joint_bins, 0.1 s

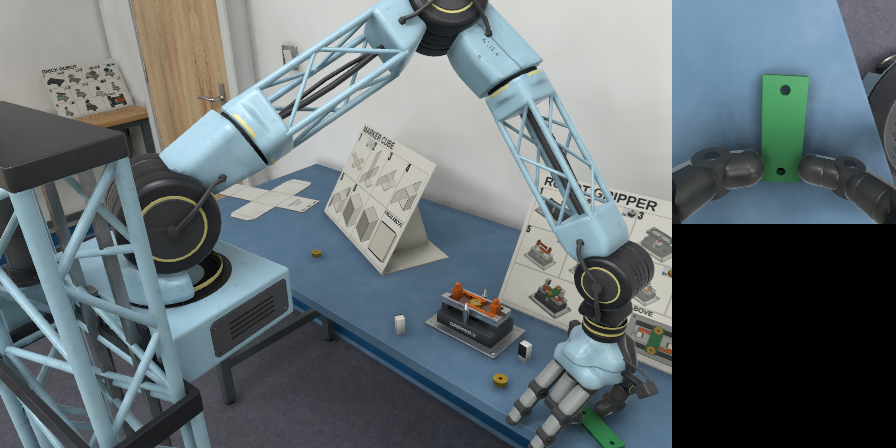R joints 22 60 -38 107 62 37 115, 456 -490 9, 0 0 -100, -82 57 0, 24, tips 0 -27 158, 30 116 165, 0 21 160, -30 117 163. Torso joints 580. Base. Camera -289 -628 717, 67 60 -44, 64 -77 -6

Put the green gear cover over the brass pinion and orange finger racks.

128 127 127 129 127 129 129 16 128 129 127 128 128 128 128 127 127 128 128 128 128 128 128 128
